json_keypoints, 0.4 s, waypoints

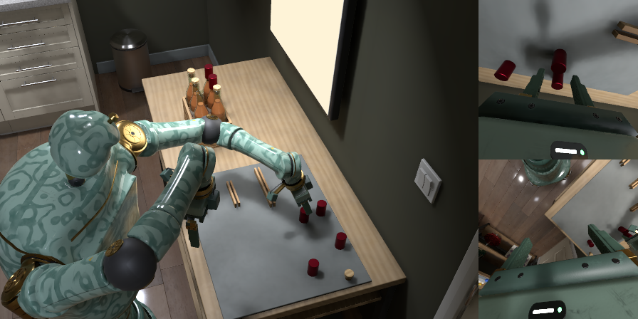R 346 45 1180, 0 0 -100, 0 100 0, 110. L 567 403 908, 29 17 -94, -50 86 0, 52. Base. Camera 632 -703 2161, -18 70 -69, 97 23 -1
{"right": {"points": [346.1, 44.9, 1300.4, 346.2, -20.1, 1180.4, 346.1, 109.9, 1180.4]}, "left": {"points": [531.9, 382.4, 1020.6, 549.2, 434.3, 908.0, 585.2, 372.2, 907.8]}, "base": [0.0, 0.0, 0.000]}

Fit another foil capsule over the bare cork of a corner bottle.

{"right": {"points": [346.1, 44.9, 1300.3, 346.2, -20.1, 1180.3, 346.2, 109.9, 1180.3]}, "left": {"points": [534.1, 382.6, 981.3, 551.5, 434.5, 868.6, 587.5, 372.4, 868.4]}, "base": [0.2, -0.1, 0.000]}
